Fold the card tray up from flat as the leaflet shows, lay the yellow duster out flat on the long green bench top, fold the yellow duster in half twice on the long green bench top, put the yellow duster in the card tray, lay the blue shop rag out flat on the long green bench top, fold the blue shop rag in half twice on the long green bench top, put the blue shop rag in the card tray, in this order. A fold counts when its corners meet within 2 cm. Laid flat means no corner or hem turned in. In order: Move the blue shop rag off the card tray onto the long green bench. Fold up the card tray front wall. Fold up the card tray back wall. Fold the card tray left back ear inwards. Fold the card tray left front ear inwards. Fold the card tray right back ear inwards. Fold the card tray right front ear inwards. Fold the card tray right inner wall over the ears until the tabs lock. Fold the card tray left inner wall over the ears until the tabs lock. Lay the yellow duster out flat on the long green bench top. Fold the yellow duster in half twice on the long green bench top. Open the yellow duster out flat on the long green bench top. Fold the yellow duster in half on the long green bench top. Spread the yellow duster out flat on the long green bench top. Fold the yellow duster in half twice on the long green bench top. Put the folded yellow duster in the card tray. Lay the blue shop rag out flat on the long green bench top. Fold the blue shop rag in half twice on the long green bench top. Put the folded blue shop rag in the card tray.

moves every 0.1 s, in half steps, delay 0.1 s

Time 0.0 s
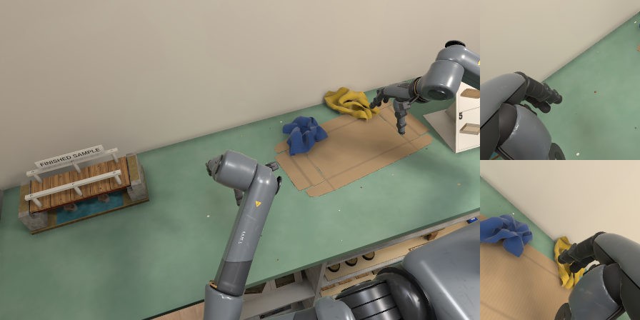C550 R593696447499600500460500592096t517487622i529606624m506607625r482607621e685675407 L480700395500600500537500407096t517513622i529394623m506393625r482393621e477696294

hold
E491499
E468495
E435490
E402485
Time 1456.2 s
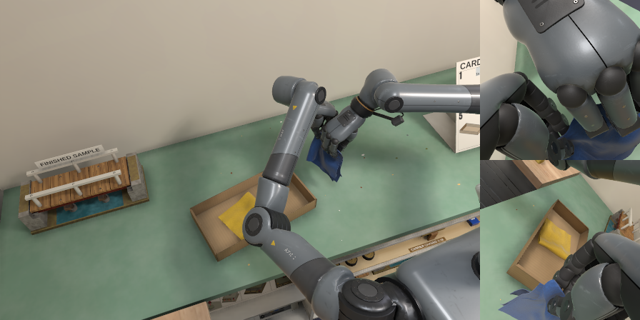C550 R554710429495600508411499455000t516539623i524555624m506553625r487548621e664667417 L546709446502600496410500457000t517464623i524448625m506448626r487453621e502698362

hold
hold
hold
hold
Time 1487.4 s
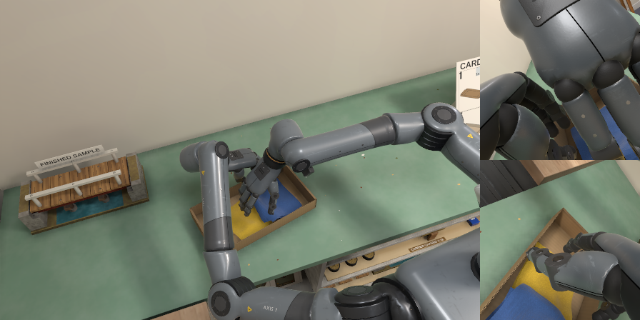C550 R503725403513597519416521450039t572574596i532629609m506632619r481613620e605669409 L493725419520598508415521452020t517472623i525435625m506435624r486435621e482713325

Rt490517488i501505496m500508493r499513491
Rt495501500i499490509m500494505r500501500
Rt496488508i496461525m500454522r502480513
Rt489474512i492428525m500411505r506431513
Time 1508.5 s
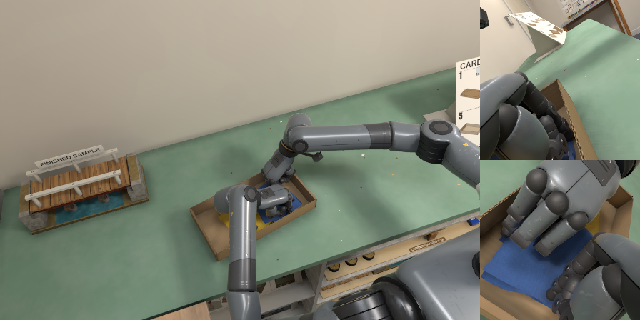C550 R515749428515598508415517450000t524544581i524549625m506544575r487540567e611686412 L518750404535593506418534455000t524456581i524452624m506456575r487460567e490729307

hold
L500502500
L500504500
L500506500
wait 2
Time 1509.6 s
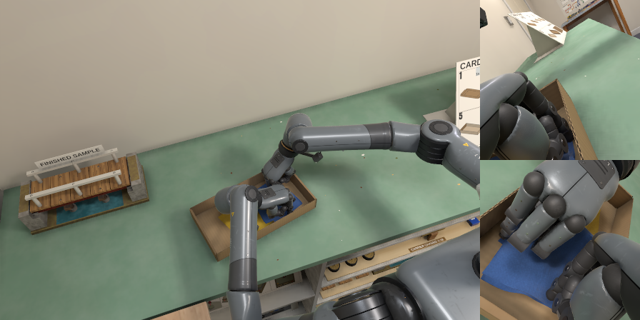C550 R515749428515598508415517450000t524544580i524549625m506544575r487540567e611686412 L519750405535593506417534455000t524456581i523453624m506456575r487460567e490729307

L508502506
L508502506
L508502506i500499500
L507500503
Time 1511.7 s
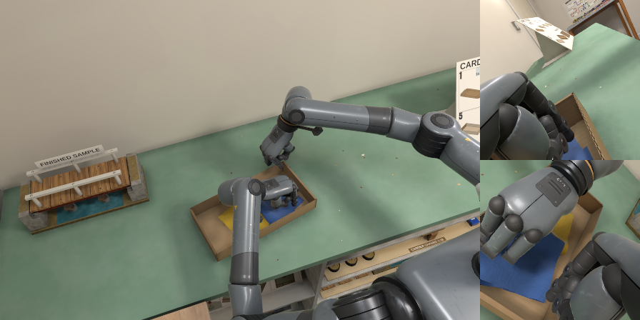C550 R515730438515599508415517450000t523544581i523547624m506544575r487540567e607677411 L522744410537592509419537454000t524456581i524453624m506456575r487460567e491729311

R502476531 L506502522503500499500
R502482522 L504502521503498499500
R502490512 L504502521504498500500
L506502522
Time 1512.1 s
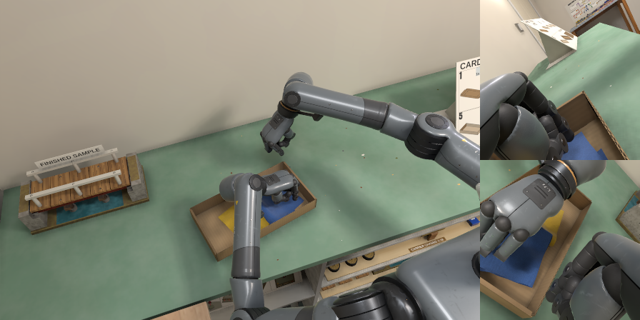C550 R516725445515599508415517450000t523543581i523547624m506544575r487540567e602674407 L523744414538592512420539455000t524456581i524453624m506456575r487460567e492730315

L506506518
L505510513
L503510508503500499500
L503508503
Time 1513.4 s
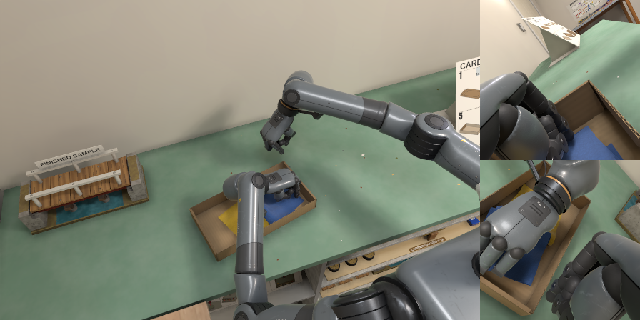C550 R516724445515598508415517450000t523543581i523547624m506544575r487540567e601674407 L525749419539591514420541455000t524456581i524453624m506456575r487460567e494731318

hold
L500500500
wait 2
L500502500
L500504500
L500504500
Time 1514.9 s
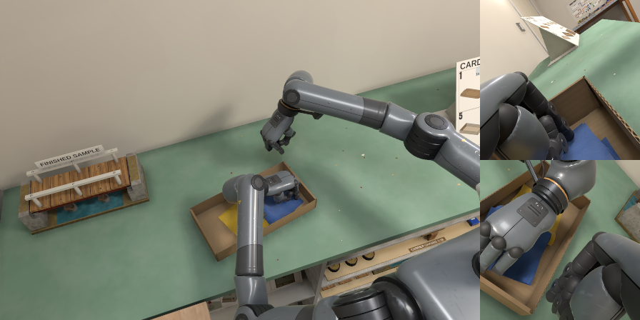C550 R516724445515599508415517450000t523543581i523547624m506544575r487540567e601674407 L524750418539591514420541456000t524456581i524452624m506456575r487460567e494731316

L495502491i500502499
L494502493
L494502493i500503499
hold
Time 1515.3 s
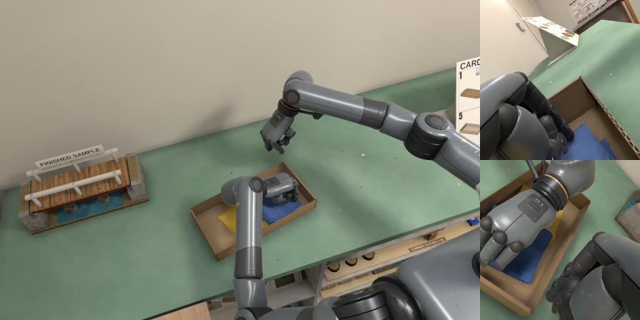C550 R516724445515598508415517450000t523543581i523547624m506544575r487540567e601674407 L523750416539591514420541456000t524456581i524452624m506456575r487460567e494731315

L499500497
hold
hold
Li500503499
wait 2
L498502499
L496502500
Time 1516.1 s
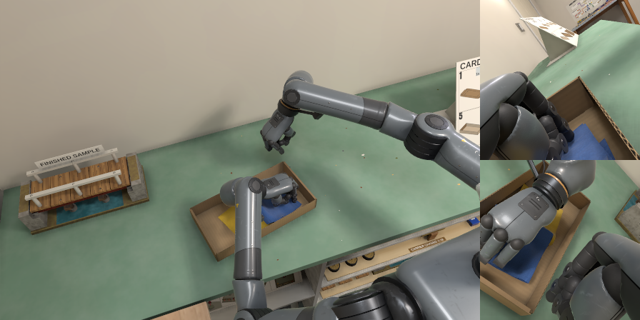C550 R516724445515598508415517450000t523543581i523547624m506544575r487540567e601674407 L523750416539591514420541455000t524456581i523453624m506456575r487460567e493731314

L493500501
L490500502
L488502502i500503499
L490502502
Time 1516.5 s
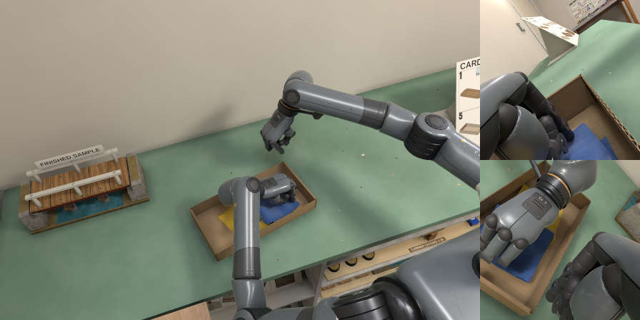C550 R516724445515598508415517450000t523543581i523547624m506544575r487540567e601674407 L521750416539591514420541455000t524456581i523453624m506456575r487460567e493731315

L491500501
L491500501
L491502501
hold
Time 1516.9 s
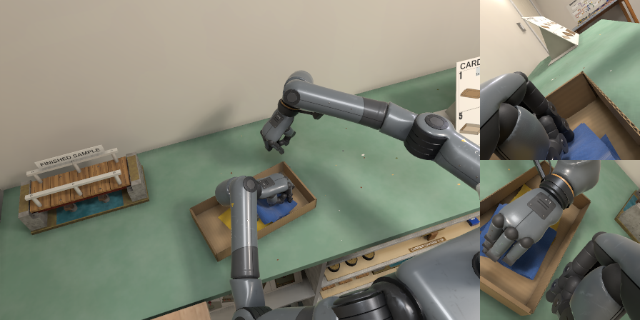C550 R516724445515598508415517450000t523543581i523547624m506544575r487540567e601674407 L519750416539591514420541455000t524456581i523453624m506456575r487460567e493731315

L497500501
Li500503499
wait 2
L500492500
L500480500
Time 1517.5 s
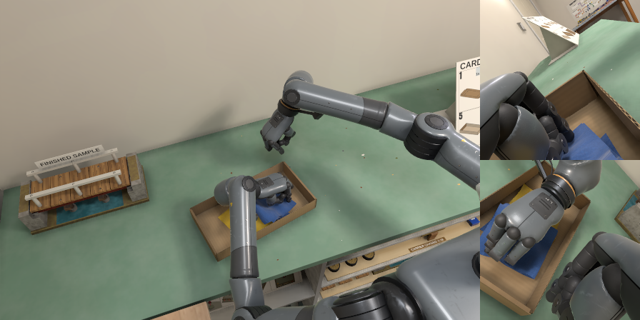C550 R516724445515598508415517450000t523543581i523547624m506544575r487540567e601674407 L519750416539591514420541455000t524456581i523453624m506456575r487460567e493730315

L500470500499496502500i500502499
L501464498496492505500i500501500
L500466494494486508500i500499500
L499474491492480514500
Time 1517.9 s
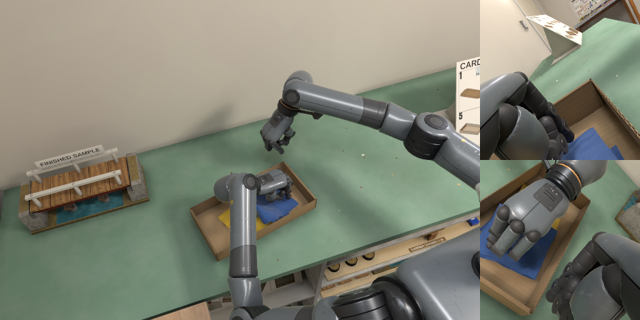C550 R516725446515598508415517450000t523543581i523547624m506544575r487540567e601674407 L518744416536592514421538452000t523457581i523454623m506456575r487460567e491729315

L498480490489476515500
L495480491489476515500i500501500
L495480491489476515500
L497482492489476515500i500501500
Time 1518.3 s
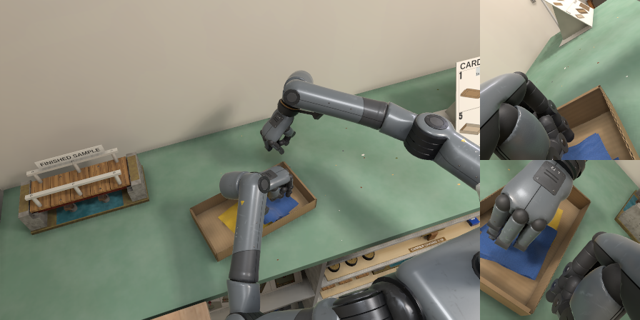C550 R516724445515598508415517450000t523543581i523547624m506544575r487540567e601674407 L517739414524596512426526438000t524456581i523453624m506456575r487460567e488726311

L497482492490478513500i500499500
L499484493491482511500
L499488493494486510500
L498492495494490508500
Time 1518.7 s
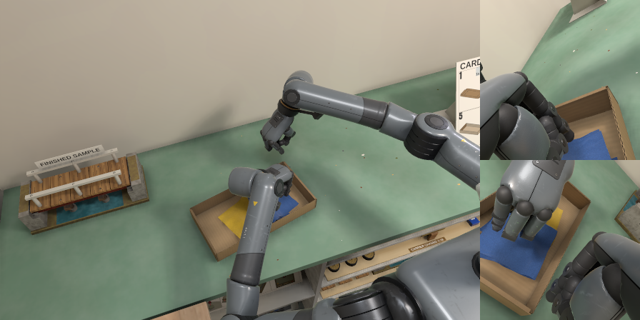C550 R516724445515598508415517450000t523543581i523547624m506544575r487540567e601674407 L516735412513599508436514425000t524457581i523453624m506456575r487460567e485723309

L499494497
L500498500499498502500
hold
hold
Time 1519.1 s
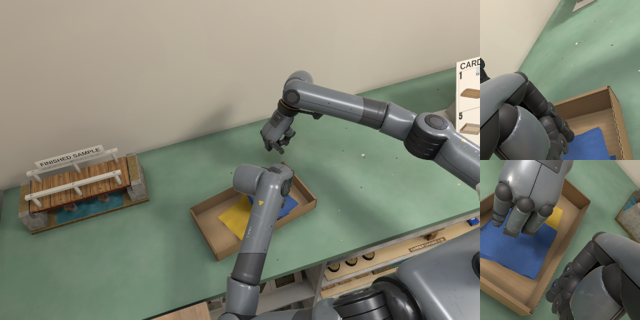C550 R516724445515598508415517450000t523543581i523547624m506544575r487540567e601674407 L516734411509599506439510421000t523457581i523453624m506456575r487460567e484722309

R504502491 L489498491503506499500
R508506482 L475494483505512498500
R511512472499502502500 L463492474506520496500
R515512465 L455494468508524497500
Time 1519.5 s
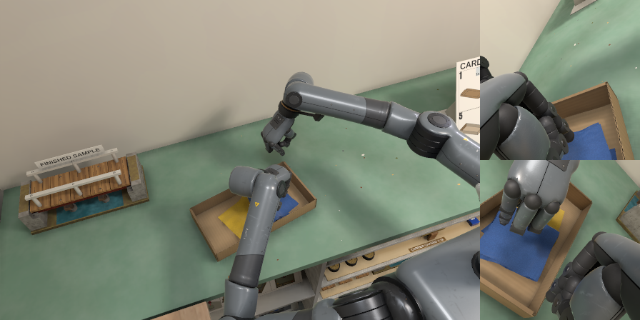C550 R516725444515598508415517450000t523543581i523547624m506544575r487540567e605675409 L513734410509599507436512424000t523457581i523453624m506456575r487460567e484721307

R516514461497500503500 L450500464509528495500
R514514460 L452504465509530493500
R512516460 L460510471508528492500
R510518461499500502500 L468514478506524492500
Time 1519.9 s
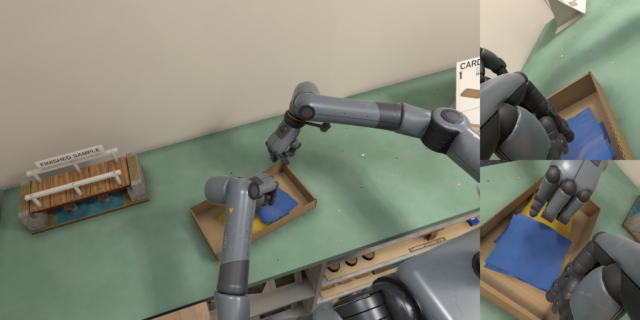C550 R519728436514599507415515450000t523543581i523547624m506544575r487540567e615678415 L503734403515598512423519440000t523457581i523453624m506456575r487460567e483721302

R509520463e524504510 L476514484503518493500
R507520462 L483510489502514494500
R507518462 L492504494
R507520462
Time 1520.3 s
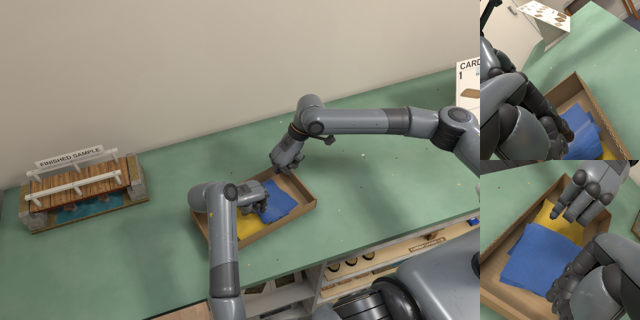C550 R521732427513599507415515450000t523543581i523547624m506544575r487540567e621680417 L498736399522597513416526452000t523457581i523453624m506456575r487460567e484722301

R506524466 L501500498500500500500
R506530470
R501534481 L500500500
R498532490
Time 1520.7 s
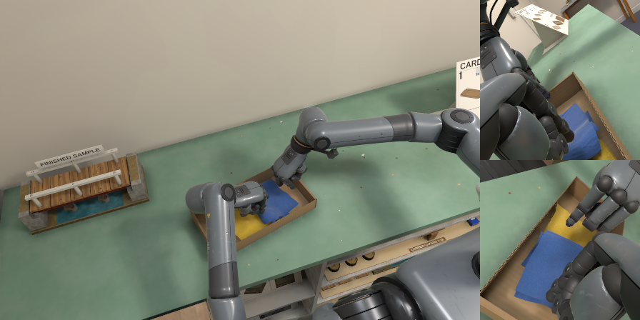C550 R522738420513599507415514450000t523543581i523547624m506544575r487540567e624682417 L497736399523597513416526453000t523457581i523453624m506456575r487460567e484722301

R497526497
R498520499
R498510499
hold
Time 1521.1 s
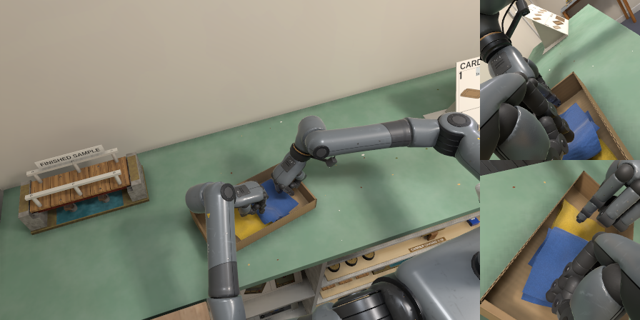C550 R522743419513599507415514450000t523543581i523547624m506544575r487540567e623685417 L497736399523597513416526453000t523457581i523453624m506456575r487460567e484722301

hold
hold
R502502501 L503506499
R500506500 L503512499
R501510498 L503520497
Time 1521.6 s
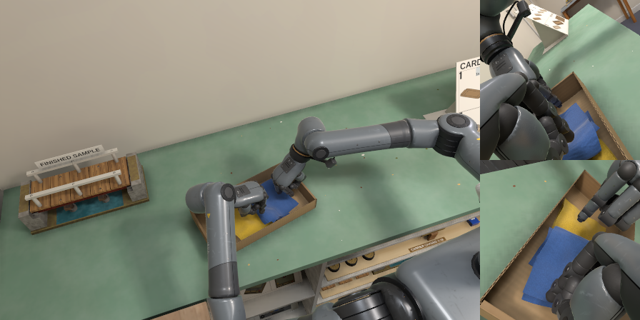C550 R522744418513599507415514450000t523543581i523547624m506544575r487540567e623685417 L498737399522597513416526453000t523457581i523453624m506456575r487460567e484722301

R499510497 L503524497
R499510497 L503526497
R499510497 L503526497
R500510500 L503524499
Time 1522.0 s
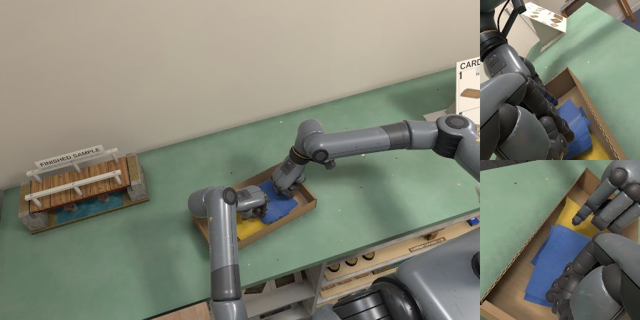C550 R522746418513599507415515450000t523543581i523547624m506544575r487540567e623686417 L498742398522597513416526453000t523457581i523453624m506456575r487460567e485723300

R500510500 L502520501
L502516501
R500504500 L500512500
L500506500
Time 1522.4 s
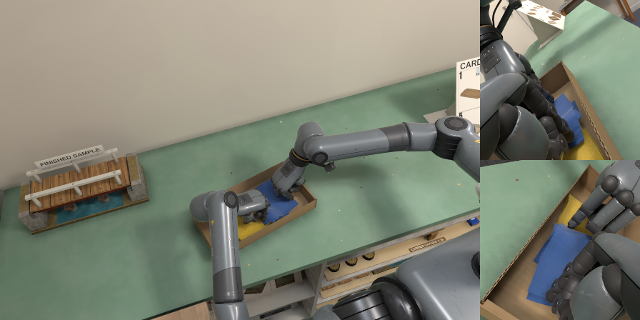C550 R521748418513599507415514450000t523543581i523547624m506544575r487540567e623688416 L499746398523597513416526453000t523457581i523453624m506456575r487460567e486725299

hold
hold
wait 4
L500504500
L500510500
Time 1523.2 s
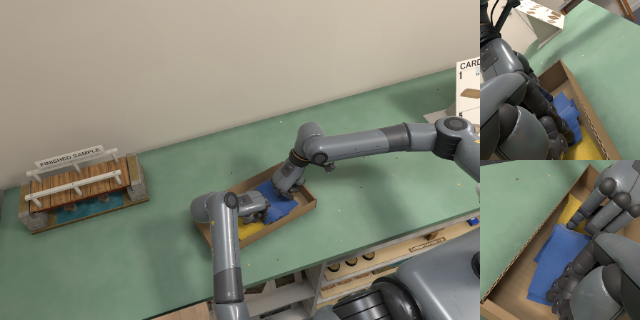C550 R521748418513599507415514450000t523543581i523547624m506544575r487540567e623688416 L499747398523597513416526453000t523457581i523453624m506456575r487460567e486725299

L500510500
L500508500
L501506498
L501504498
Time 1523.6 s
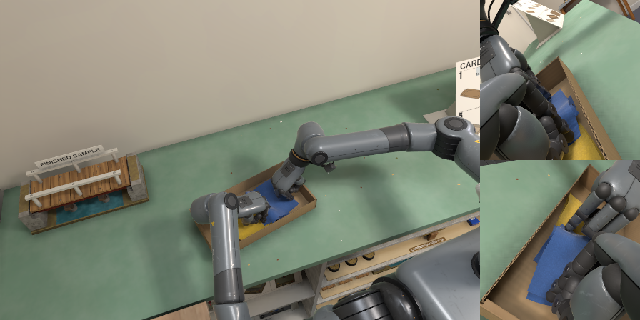C550 R521748418513599507415514450000t523543581i523547624m506544575r487540567e623688416 L499749398522597513416526453000t523457581i523453624m506456575r487460567e487725299

L500504500i500499501
hold
hold
hold
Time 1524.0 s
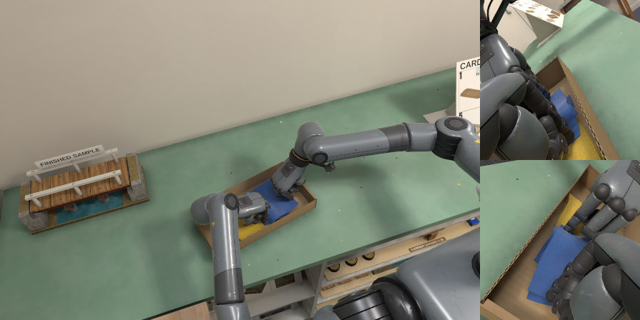C550 R522748418513599507415514450000t523543581i523547624m506544575r487540567e623688416 L499749398523597513416526453000t524456581i524452624m506456575r487460567e487726299

Li500501500
R498502499
R498506499 L501502498
R500508500
Li500501499
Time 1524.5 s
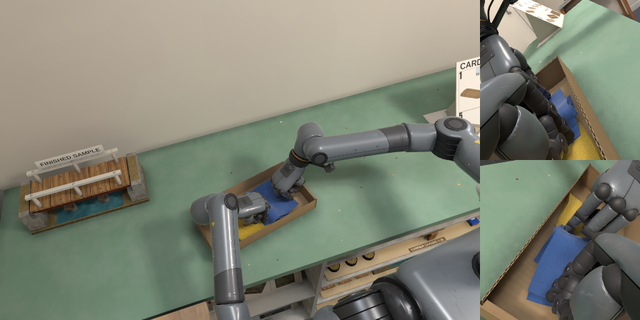C550 R521749418513599507415514450000t523543581i523547624m506544575r487540567e623688416 L499749398523597513416526453000t524456581i524452624m506456575r487460567e487726299

R500502500 Li500502499
R500502500
Li500503499
R497502497 Li500503499
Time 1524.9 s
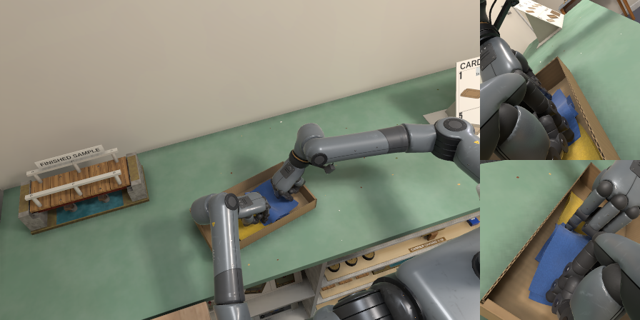C550 R521750418513599507415514450000t523543581i523547624m506544575r487540567e622688416 L499749398523597513416526453000t524456581i524453624m506456575r487460567e487726299

R496502494i500502501
R495502491 Li500502499
R495502491i500502501 Li500501500
R495502491
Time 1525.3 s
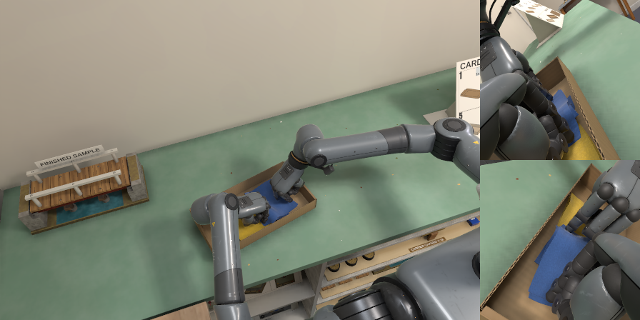C550 R521750417513599507415514450000t523544581i523547624m506544575r487540567e622688416 L499749398523597513416526453000t524456581i523454623m506456575r487460567e487726299

R495502491
R494502493
R496502494
R496500494
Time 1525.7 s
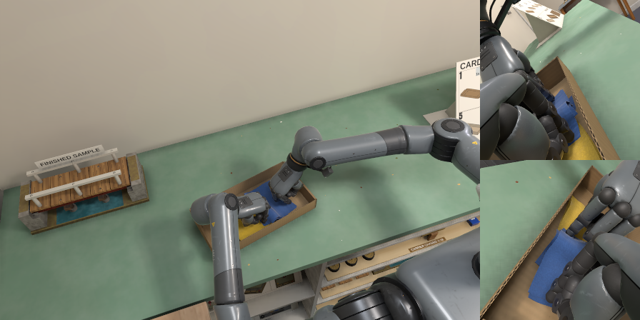C550 R520750415513599507415515450000t524544580i523546623m506544575r487540567e621688416 L499749398522597513416526453000t524456581i523453624m506456575r487460567e487726299

R496500494 Li500501499
R497502497
hold
hold
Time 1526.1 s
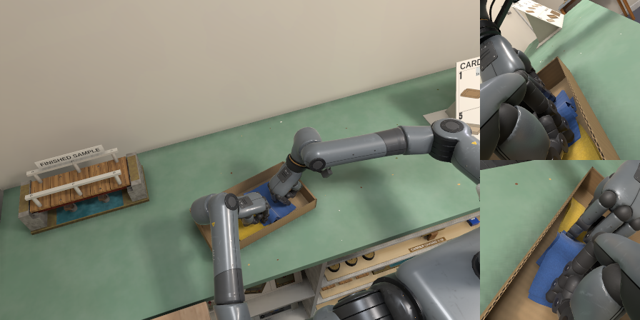C550 R519750414513599507415514450000t524544580i523546624m506544575r487540567e621688416 L499749398523597513416526453000t524456581i523453623m506456575r487460567e487726299

R499502497
R496502494 Li500502499
R494502493i500503501 Li500504498
R494500493 Li500505498
R494502493i500503501 Li500506498
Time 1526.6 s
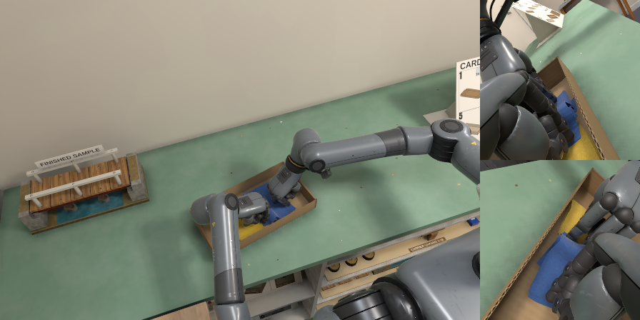C550 R518750413513599507415514450000t524544580i523546623m506544575r487540567e620689415 L499749398523597513416526453000t524456581i523454623m506456575r487460567e487726299

R495502491i500502501 Li500506498
R496500494i500503501 Li500506497
Ri500502501
R498502499i500503501
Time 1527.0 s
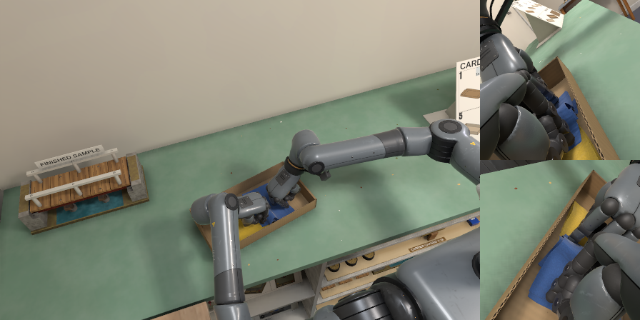C550 R518749412513599507415514450000t524544580i523547624m506544575r487540567e619689415 L499749398523597513416526453000t524456581i523459621m506456575r487460567e487726299

hold
Ri500502501
L499502502
hold
L500502500
R499500502i500501500 L500498500
R501494503 L498488499
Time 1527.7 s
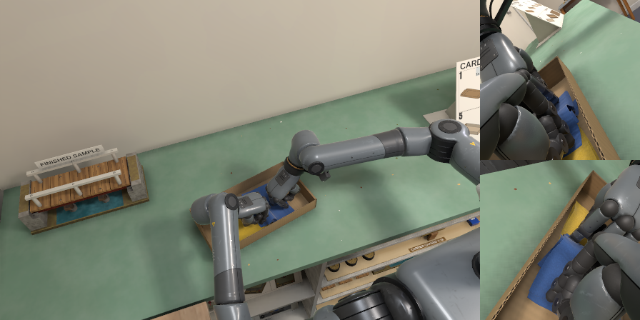C550 R517749412513599507415514450000t524544580i523547624m506544575r487540567e619689415 L499749398522597513416526453000t524456581i523461620m506456575r487460567e487726299

R501488503i500502501 L496476498
R504482502i500501501 L494464498499500502500i500496503
R504478502499500502500i500499500 L490460498498500506500i501493504
R504476502498500504500 L483462499494500508500i501493503
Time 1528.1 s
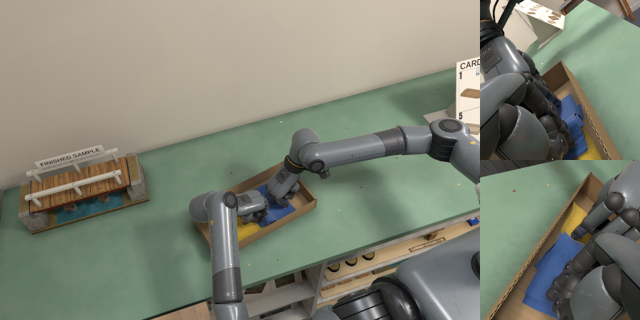C550 R517747412513599507415514450000t524544580i524549625m506544575r487540567e620688415 L498745398522597513416525453000t524456581i523460620m506456575r487460567e486724299

R504476502496500505500 L477468499493500512500
R504478502495500507500 L471472501492500514500
R504480502495500507500 L470472500490500513500i500499500
R504478502494498508500 L470470499490500513500
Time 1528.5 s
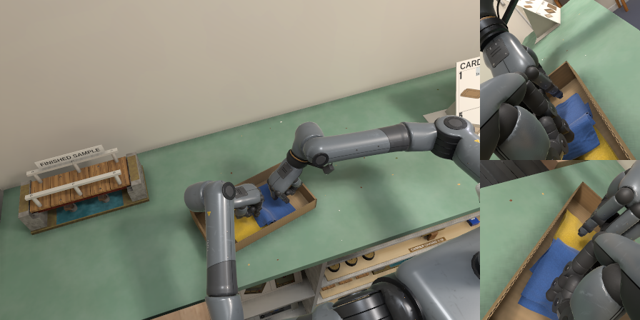C550 R518742412509599505414510450000t524544580i524548624m506544575r487540567e622687416 L493738397514599508414516452000t523457581i523453624m506456575r487460567e482719302

R504478502494498508500 L473472497492500514500
R504480502496500509500 L475476498492500514500
R502484501497500507500 L478480500494500510500
R502488501496500505500 L485484500496500509500
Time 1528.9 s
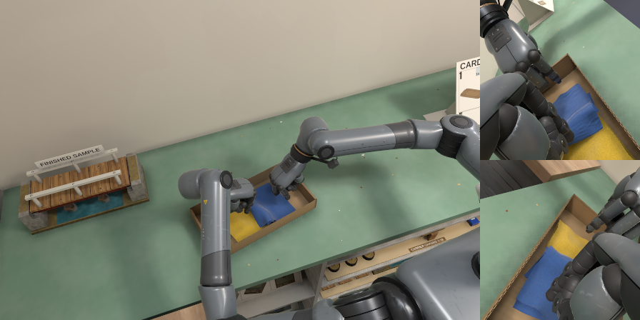C550 R519738412503600501414503449000t524544580i524548624m506544575r487540567e626687417 L486732397504600501413504451000t523457581i523453624m506456575r487460567e479713305

R500492500 L489490500498500506500
hold
hold
hold
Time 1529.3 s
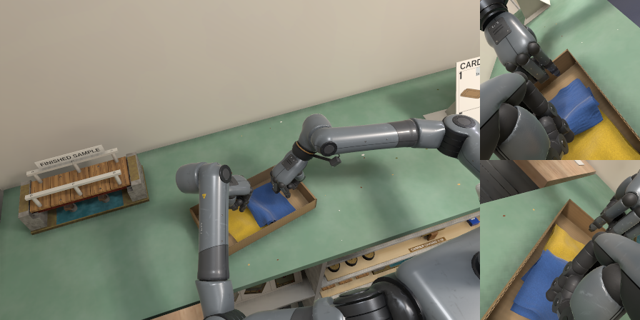C550 R519736413501600499414500449000t524544580i524548624m506544575r487540567e627687418 L484729397500600499413499451000t523457581i523453624m506456575r487460567e478711306

hold
Rt500500508i501507502
Rt498492528i503526505
Rt495468542i504545502
Rt494450534i504546499
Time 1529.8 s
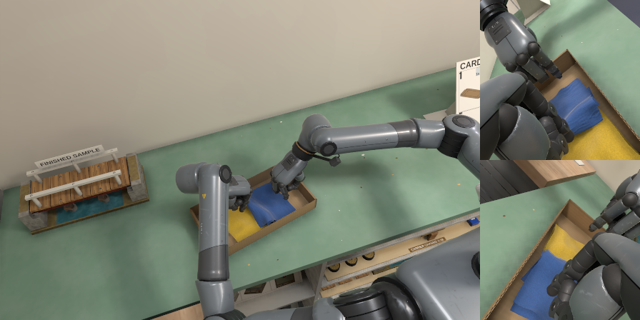C550 R519736413501600499414500449000t523542598i525562628m506544575r487540567e627687418 L484729397500600499413500451000t523457581i523453624m506456575r487460567e478711306

Rt495451515i503535495
Rt498471501
Rt499487497
Rt500495499
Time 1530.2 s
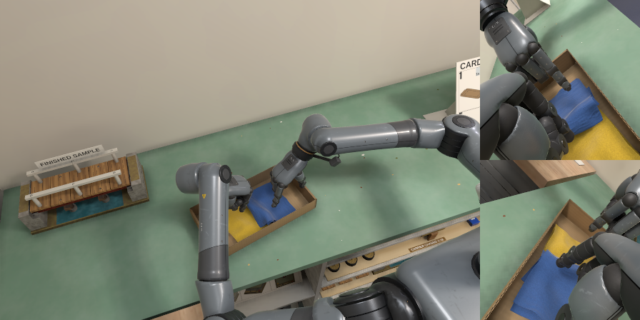C550 R519736413501600499414500449065t517491623i528600625m506544575r487540567e627687418 L484729397500600499413500451000t523457581i523453624m506456575r487460567e478711306

hold
hold
hold
R502504501t500502501i500499500
R501508503t500508502i499494500
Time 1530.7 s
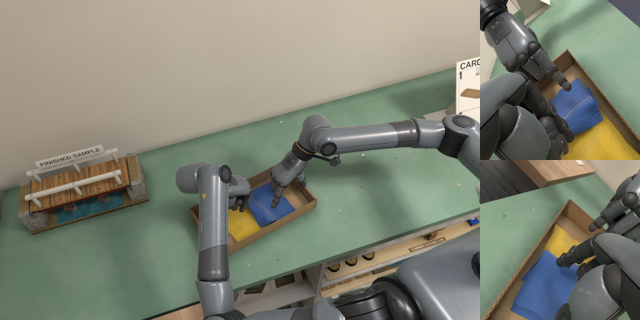C550 R519736413501600499414500449068t517487622i529601625m506544575r487540567e627687418 L484729397500600499413500451000t523457581i523453624m506456575r487460567e478711306

R501514503t500511502i499490500
R499518502t500513501
R499518502i499493499e498502499
R501518503i499491499
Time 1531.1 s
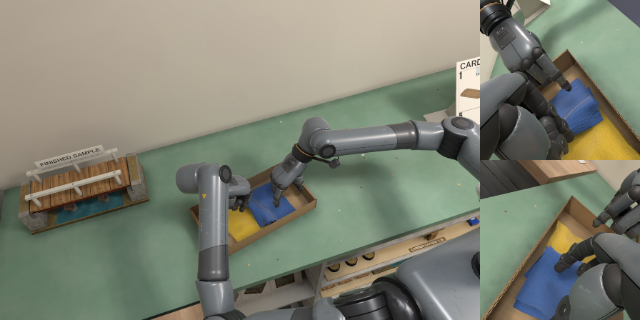C550 R519739413501600499414500449050t517500625i528590625m506544575r487540567e627689417 L484729397500600499413500451000t523457581i523453624m506456575r487460567e478711306

R501518503t500505499i499490500
R499520502t500509500i499488500
R500518500t500511500i499488500
R500518500t500509500i499488500
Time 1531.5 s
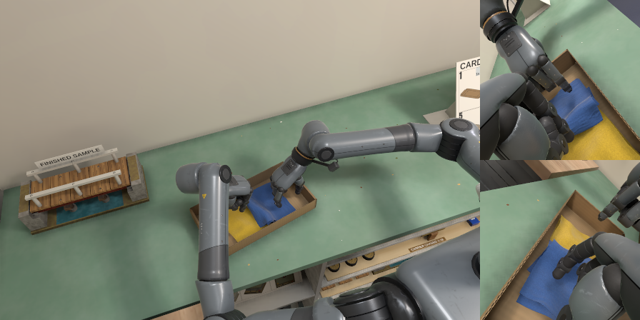C550 R519743414501600499414500449036t517508624i526578625m506544575r487540567e626690417 L484729397500600499413500451000t523457581i523453624m506456575r487460567e478711306

R500518500t500508500i500494500
R502516501t500508500i500495500
R503510499t500508500i500496500
R500508500t500510500
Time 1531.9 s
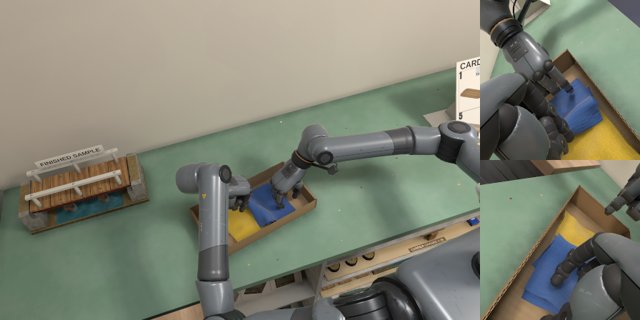C550 R519747414501600499414500449021t517518624i525568625m506544575r487540567e626692417 L484729397500600499413500451000t523457581i523453624m506456575r487460567e478711306

R500504500t500503499i500494499r500500499
Rt500502500i500499500
Rt500502499i500499499
Rt500503500i500502500
R500500500r500500501
